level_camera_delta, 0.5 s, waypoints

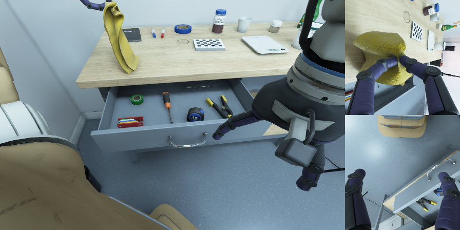R 147 237 121, 0 100 0, -79 0 62, 126, tips 0 -74 146, 0 74 147. L -225 101 626, 65 61 45, 62 -77 14, 1, tips 0 2 145, 0 -15 144. Camera 495, 0 74 68, 100 0 0

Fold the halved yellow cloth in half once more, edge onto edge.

R501500500500500500500 L417558490494498502499t500476484i500534481
